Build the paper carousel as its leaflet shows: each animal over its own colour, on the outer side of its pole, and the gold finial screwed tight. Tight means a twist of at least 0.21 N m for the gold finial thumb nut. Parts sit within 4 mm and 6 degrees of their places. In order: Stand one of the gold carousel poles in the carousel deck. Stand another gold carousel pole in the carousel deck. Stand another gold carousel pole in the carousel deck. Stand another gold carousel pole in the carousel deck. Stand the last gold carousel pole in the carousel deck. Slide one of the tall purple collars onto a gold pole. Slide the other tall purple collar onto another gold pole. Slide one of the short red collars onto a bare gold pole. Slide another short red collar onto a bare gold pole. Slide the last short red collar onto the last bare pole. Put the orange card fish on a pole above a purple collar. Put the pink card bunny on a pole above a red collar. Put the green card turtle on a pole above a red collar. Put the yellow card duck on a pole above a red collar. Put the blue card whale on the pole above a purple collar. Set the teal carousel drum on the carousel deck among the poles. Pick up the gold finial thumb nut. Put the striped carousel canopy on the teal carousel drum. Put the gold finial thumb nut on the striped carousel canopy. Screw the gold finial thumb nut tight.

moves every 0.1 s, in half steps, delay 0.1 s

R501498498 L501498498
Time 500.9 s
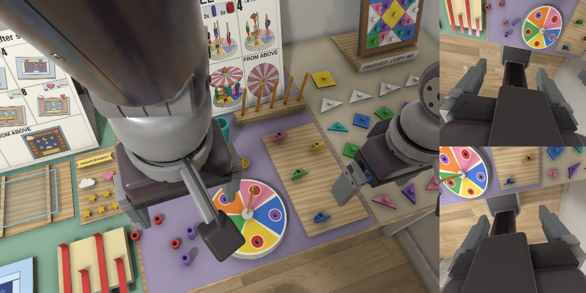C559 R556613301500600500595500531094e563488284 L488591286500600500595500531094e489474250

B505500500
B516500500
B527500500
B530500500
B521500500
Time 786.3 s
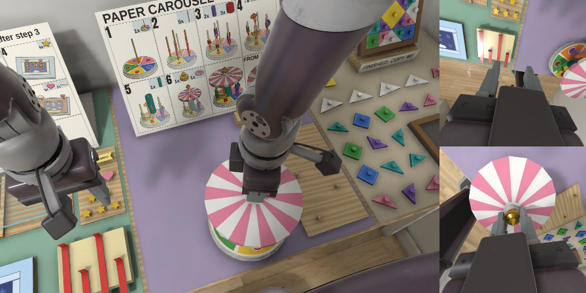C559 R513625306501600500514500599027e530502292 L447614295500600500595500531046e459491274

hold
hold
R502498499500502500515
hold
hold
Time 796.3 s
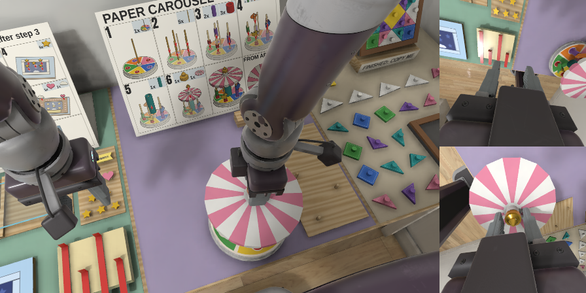C559 R513625306500600500472500596038e530502292 L447614295500600500595500531046e459491274

R502500501501392502500
R502500501500392500500
R502498499500392500500
R502498499502392501500
R502498499502394501500
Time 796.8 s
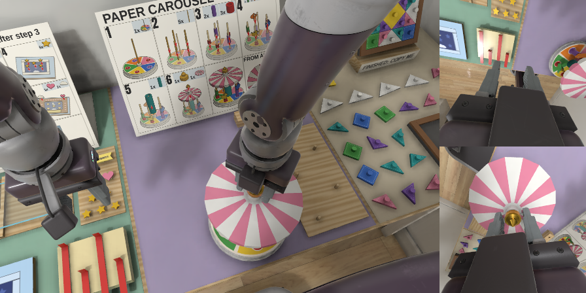C559 R513626306500600500404500529038e530502292 L447614295500600500595500531046e459491274

R501498498500408500500
R501498498500428500500
R502498499500458500500
R502498499
hold
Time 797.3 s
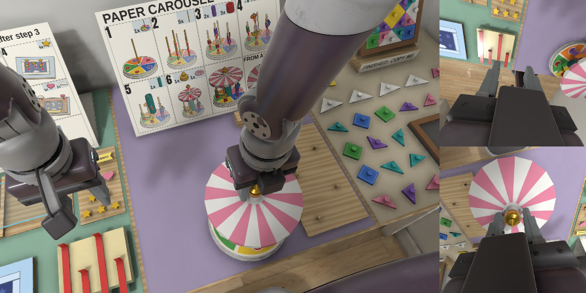C559 R513625306500600500406500466038e530502292 L447614295500600500595500531046e459491274

R502498499500500500462
hold
hold
hold
hold
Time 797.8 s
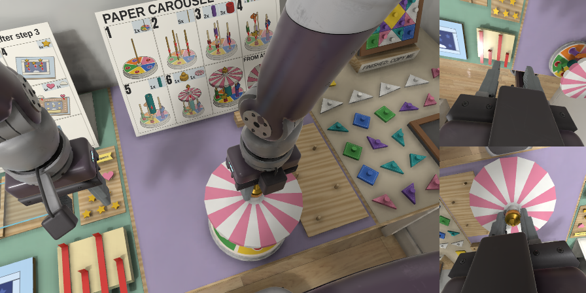C559 R513625306500600500406500466029e530502292 L447614295500600500595500531046e459491274

R501498498502502501500
hold
hold
hold
R501500498500512500500
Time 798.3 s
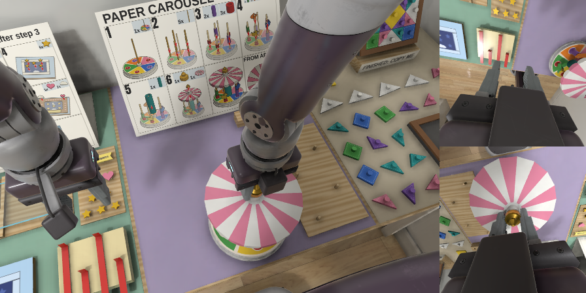C559 R513625306500600500406500467029e530502292 L447614295500600500595500531046e459491274

R501502498500532500500
R501504498500560500500
R501506498500588500500
R501504498500606500500
R501504498500612500500
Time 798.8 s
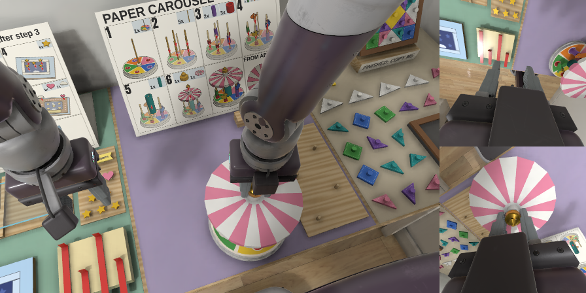C559 R513625306500600500401500516029e530502292 L447614295500600500595500531046e459491274

R501504498499612502500
R501504498499610502500
R501504498499612502500
R501504498498612499500
R501504498498612501500
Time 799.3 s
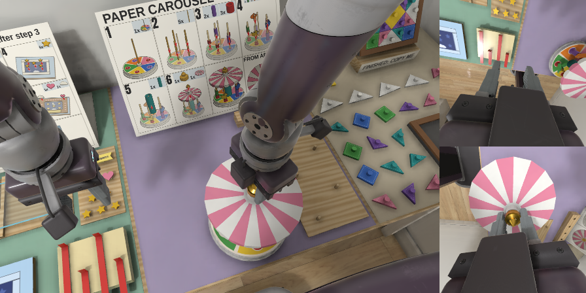C559 R513626306500600500461500592029e530502292 L447614295500600500595500531046e459491274

R501504498499612502500
R501504496500612500500
R501504496500612500500
R501504496500612500500
R501504496498612499500
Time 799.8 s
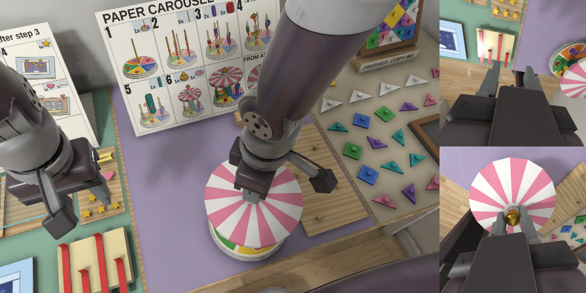C559 R513626306500600500549500587029e530502292 L447614296500600500595500531046e459491274

R501504496498610501500
R501504496499612502500
R501504496500612500500
R501504496500612500500
R501504496499612502500
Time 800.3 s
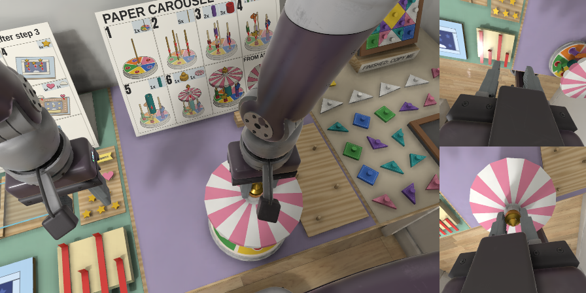C559 R513626306500600501600500505029e530502292 L447614295500600500595500531046e459491274

R501504496499612502500
R499504496499612502500
R499504496499612502500
R499504496499612502500
R499504496499612502500
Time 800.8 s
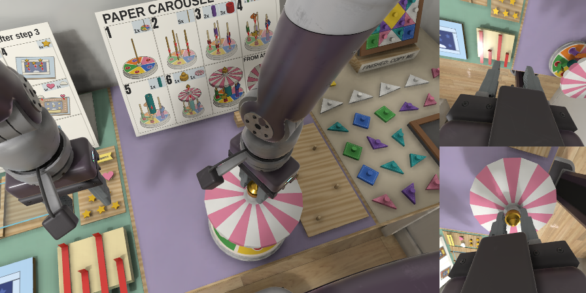C559 R513626306500600501558500418029e530502292 L447614295500600500595500531046e459491274

R499504496499600502500
R499504498500578500500
R499504498500550500500
hold
R499504498499506502500
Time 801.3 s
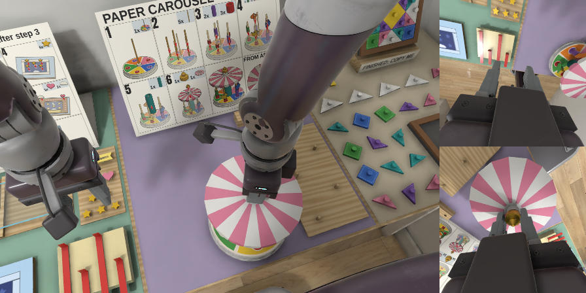C559 R513626306500600500484501401029e530502292 L447614295500600500595500531046e459491274

hold
hold
hold
R501498498
R501498498500500500515
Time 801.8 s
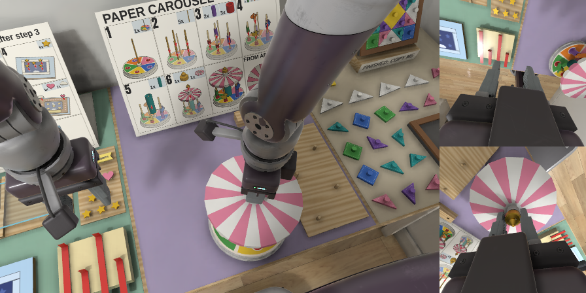C559 R513626306500600500482500402029e530502292 L447614295500600500595500531046e459491274

R499498498500500500509
hold
hold
R504498499500496500500
R504500499500472500500
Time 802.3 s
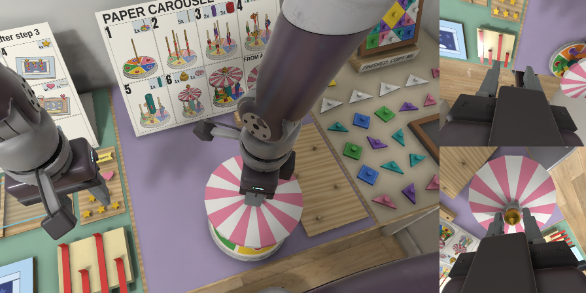C559 R513626306500600500483500401038e530502292 L447614295500600500595500531046e459491273

R502500499500444500500
R502500499500418500500
R502498499500402500500
R502498499500394500500
R502498499500392500500
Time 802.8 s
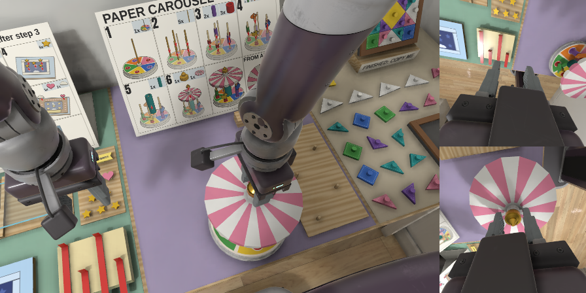C559 R513626306500600500554500416038e530502292 L447614295500600500595500531046e459491274

R502498499500392500500
R502498499500392500500
R501498498500392500500
R501500498500392500500
R502500499500392500500
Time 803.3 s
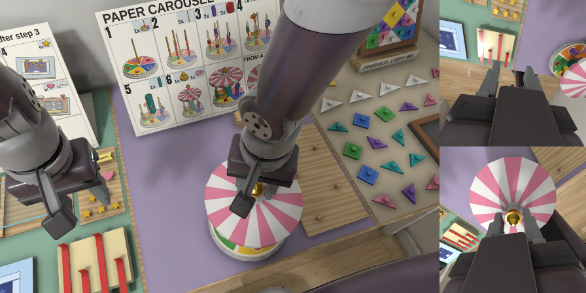C559 R513626306500600500599500489038e530502292 L447614295500600500595500531046e459491274

R502498499500392500500
R502498499500392500500
R501498498500392500500
R502500499500392500500
R502500499502392501500
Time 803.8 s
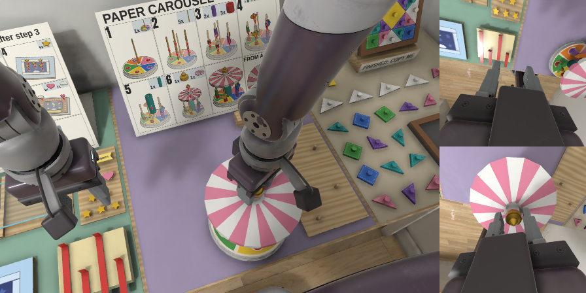C559 R513626306500600500557500582038e530502292 L447614295500600500595500531046e459491274

R502498499502392501500
R502498499500392500500
R502498499500392500500
R502498499500392500500
R501498498502392501500
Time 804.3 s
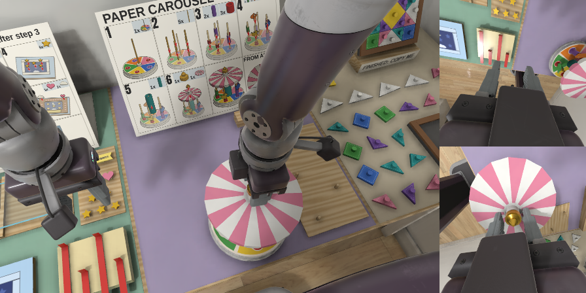C559 R513626306499600500462500593038e530502292 L447614295500600500595500531046e459491274

R502500499502392501500
R502500499500392500500
R502498499500392500500
R502498499502392501500
R502498499502394501500
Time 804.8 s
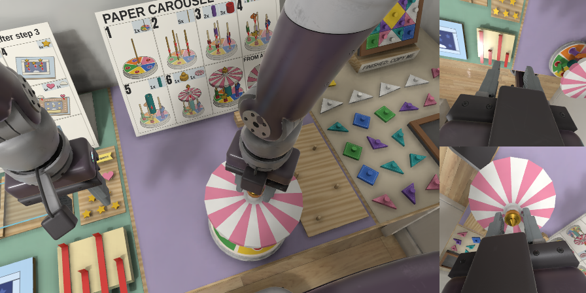C559 R513626306499600500402500520038e530502292 L447614295500600500595500531046e459491274

R502498499500408500500
R502498499500428500500
R502500499500458500500
hold
hold
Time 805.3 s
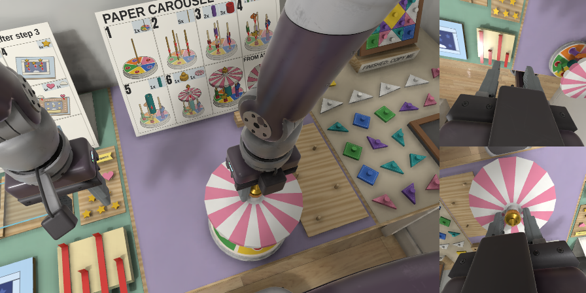C559 R513626306500600500406500466038e530502292 L447614295500600500595500531046e459491274

R502498499500500500462
hold
hold
hold
hold
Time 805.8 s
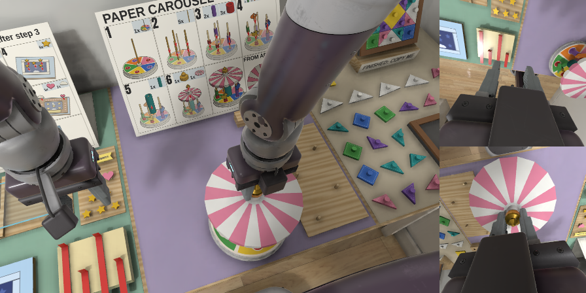C559 R513626306500600500406500466027e530502292 L447614295500600500595500531046e459491274

hold
R501500498502510501500
R501504498502526501500
R501506498500542500500
R501508498500558500500
R501508498500566500500
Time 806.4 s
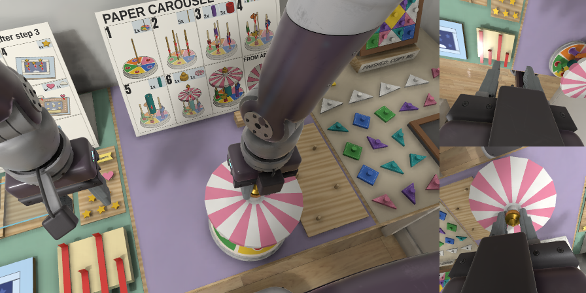C559 R513626306500600500401500488027e530502292 L447613295500600500595500531046e459491274

R501508498500570500500
R501506498500566500500
R501506498500562500500
R502506499500552500500
R502508499500542500500
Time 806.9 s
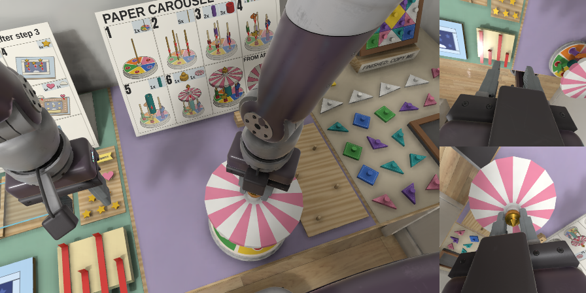C559 R513626306500600500410500544027e530502292 L447614295500600500595500531046e459491274

R501498498500500500500
hold
hold
hold
hold
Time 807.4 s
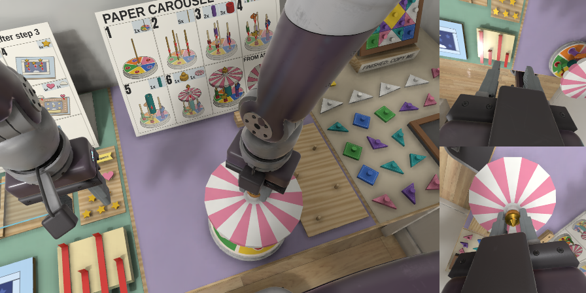C559 R513626306500600500412500547027e530502292 L447614296500600500595500531046e459491273

hold
hold
hold
hold
R502500499
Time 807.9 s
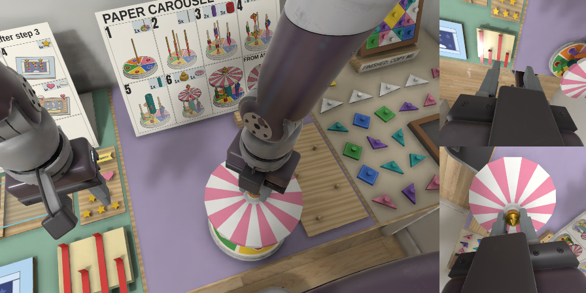C559 R513626306500600500412500547027e530502292 L447614295500600500595500531046e459491273

R502504499
R502508499
R502512499
hold
R502510499
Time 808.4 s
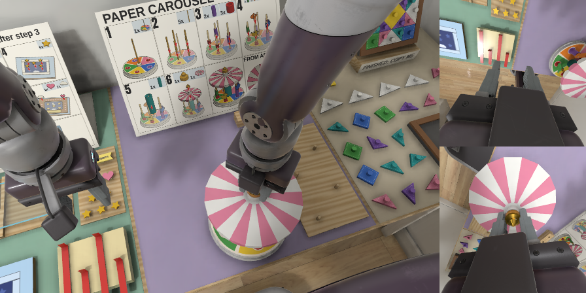C559 R513626306500600500412500547027e530502292 L447614295500600500595500531046e459491274

hold
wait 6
R502508499500504500500
R502510499500506500500
R502510499500508500500
R502510499500510500500
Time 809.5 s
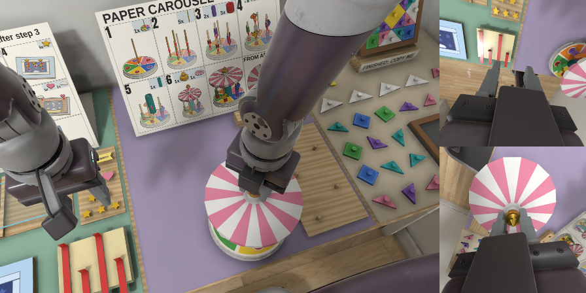C559 R513626306500600500413500549027e530502292 L447614295500600500595500531046e459491274

hold
R502510499500506500500
R502510499500506500500
hold
R502508499500504500500
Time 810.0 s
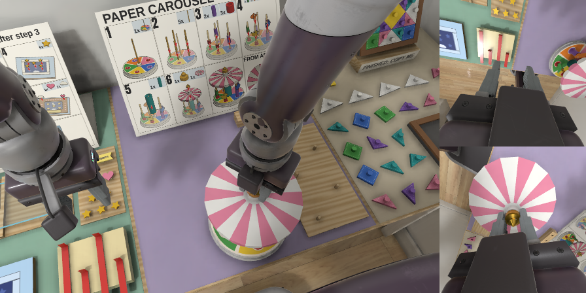C559 R513626306500600500415500553027e530502292 L447614295500600500595500531046e459491274

R502510499500506500500
hold
R502510499500504500500
R502510499500504500500
R502510499500506500500
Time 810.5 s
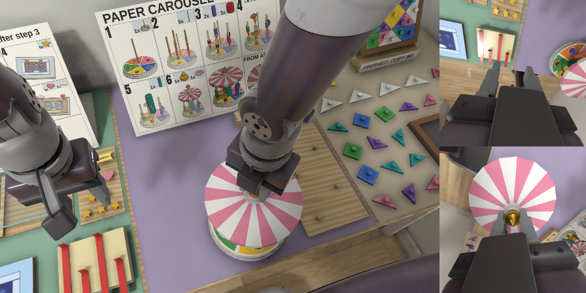C559 R513626306500600500416500555027e530502292 L447614295500600500595500531046e459491274

hold
R502510499500504500500
R502510499500506500500
hold
R502510499500506500500
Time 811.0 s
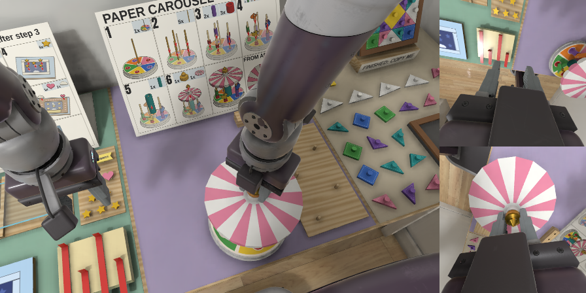C559 R513626306500600500418500557027e530502292 L447614295500600500595500531046e459491274

hold
R502510499500504500500
R502510499500504500500
R502510499500506500500
hold
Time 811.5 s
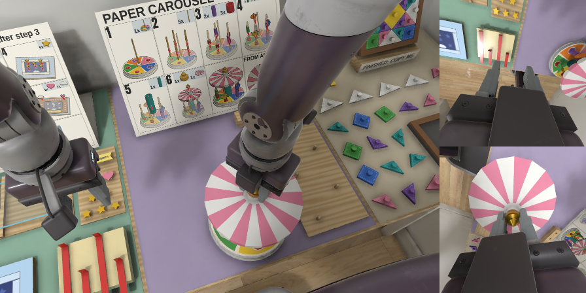C559 R513626306500600500419500559027e530502292 L447614295500600500595500531046e459491274

R502510499500506500500
hold
R502510499500506500500
hold
R502510499500506500500
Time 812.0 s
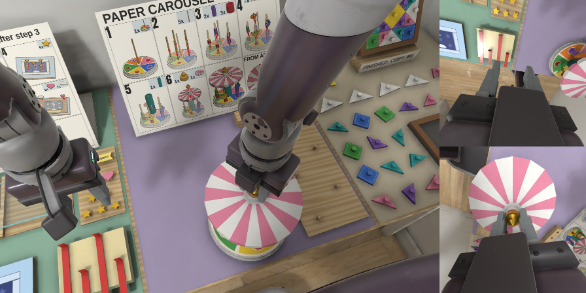C559 R513626306500600500421500561027e530502292 L447614295500600500595500531046e459491274

hold
hold
R502500501500500500500
hold
hold
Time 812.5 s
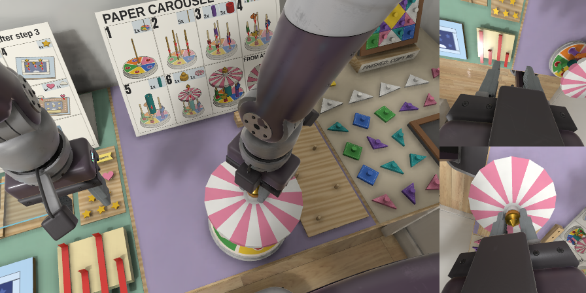C559 R513626306500600500422500562027e530502292 L447614295500600500595500531046e459491274

hold
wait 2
R502502501
R502504501
R502506499
hold
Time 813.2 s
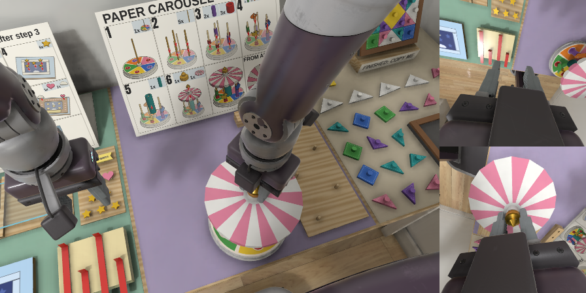C559 R513626306500600500422500562027e530502292 L447613295500600500595500531046e459491274

R502508501
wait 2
R502506501
hold
R502508501500502500500
R502508501500504500500
hold
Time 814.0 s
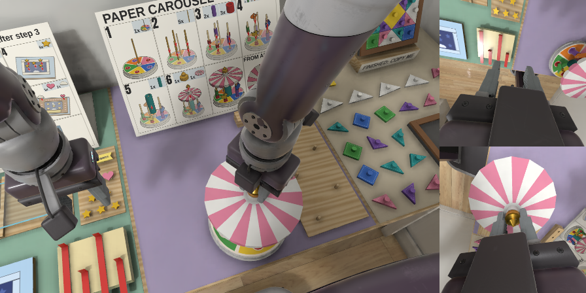C559 R513626306500600500422500562027e530502292 L447613295500600500595500531046e459491274

R502506501500506500500
hold
R502506501500506500500
hold
R502508501
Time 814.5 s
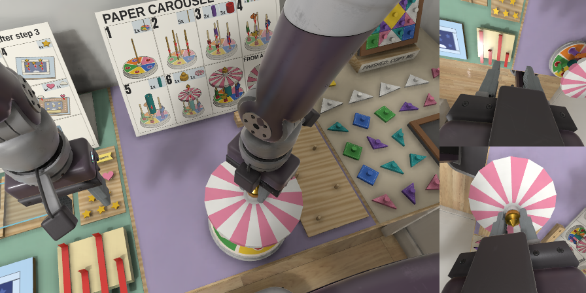C559 R513626306500600500423500564027e530502292 L447614295500600500595500531046e459491274

hold
R500506500500504500500
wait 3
R502508501
hold
hold
R502506501
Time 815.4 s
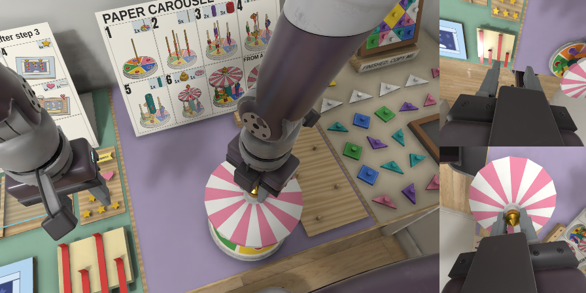C559 R513626306500600500424500565027e530502292 L447614295500600500595500531046e459491274

hold
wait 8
R500508500502504501500
R500508500502506501500
R500508500499506502500
R502508501499506502500
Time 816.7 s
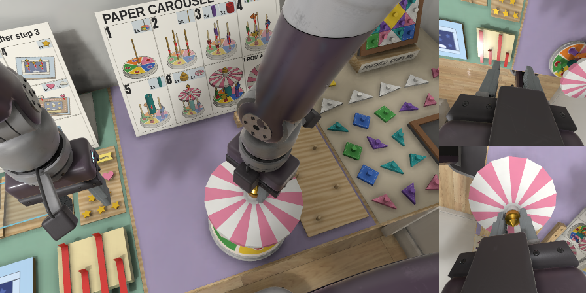C559 R513626306500600500425500566027e530502292 L447613295500600500595500531046e459491274

hold
hold
R502508501500506500500
hold
hold
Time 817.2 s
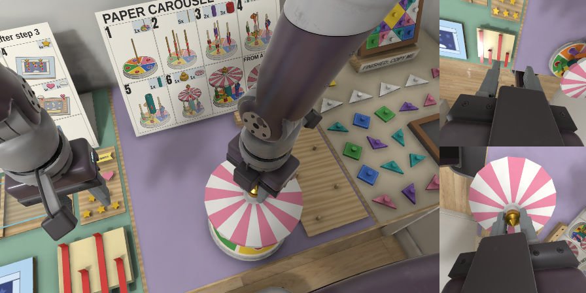C559 R513626306500600500426500568027e530502292 L447614295500600500595500531046e459491274

hold
R502508501502504501500
hold
R502508501500504500500
hold
R502508501500506500500
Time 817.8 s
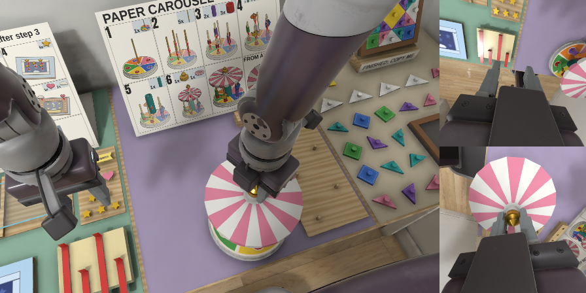C559 R513626306500600500427500568027e530502292 L447613295500600500595500531046e459491274

hold
hold
R502502501500496500500
R502506501500492500500
R502504501500490500500
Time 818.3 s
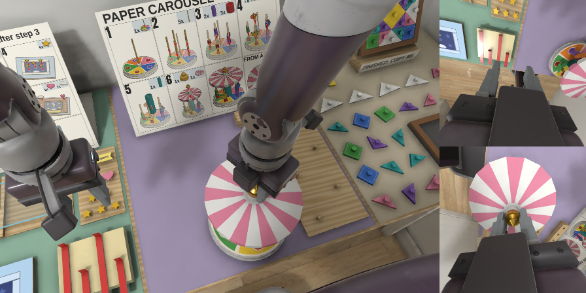C559 R513626306500600500427500568027e530502292 L447614295500600500595500531046e459491274

R502502501500492500523
hold
hold
hold
hold
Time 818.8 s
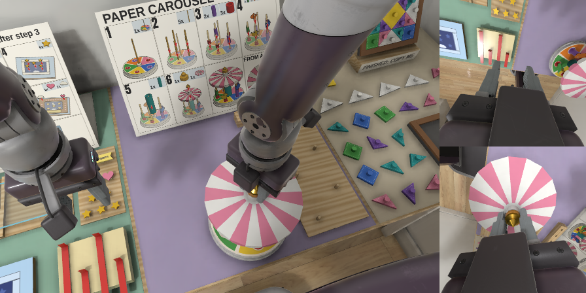C559 R513626306500600500425500566027e530502292 L447614295500600500595500531046e459491274

hold
hold
hold
R501496496
R501490496
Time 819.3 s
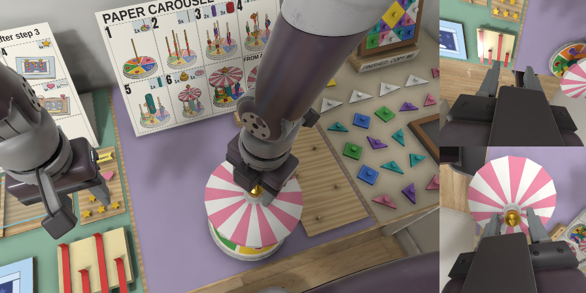C559 R513626306500600500424500565050e530502292 L447614295500600500595500531046e459491273

R502482499
R502472499
R502462499
R502454499
R504450499
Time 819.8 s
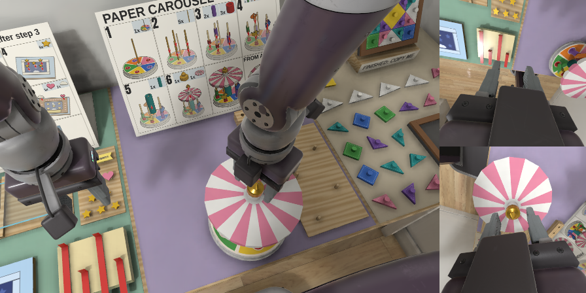C559 R513618306500600500424500565050e533496289 L447614295500600500595500531046e459491274

R510452501500500500500
R517456507
R531464515
R547474519
R562482524
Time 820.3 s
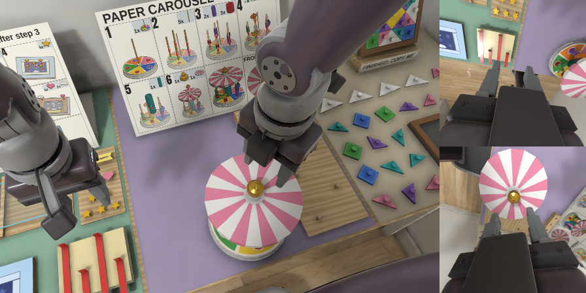C559 R518608308500600500424500565050e539489287 L447614295500600500595500531046e459491274

R571488528
R579492530
R581496531
R577500528
R570500524
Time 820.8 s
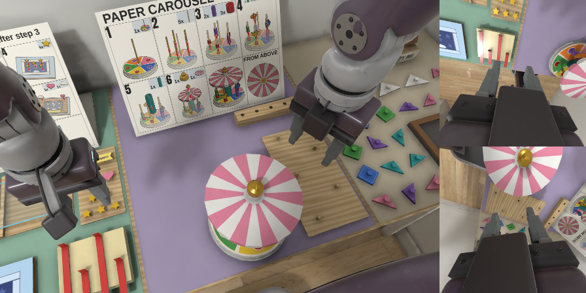C559 R538606317499600500424500565050e553485292 L447614295500600500595500531046e459491274

R555500520
R541500516
R523500508
hold
hold
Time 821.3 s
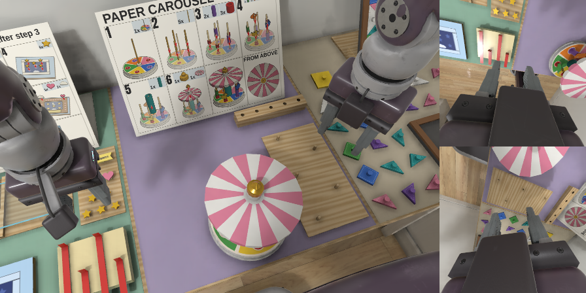C559 R547606320500600500424500565050e558485295 L447614296500600500595500531046e459491274

hold
R502498499
hold
hold
hold
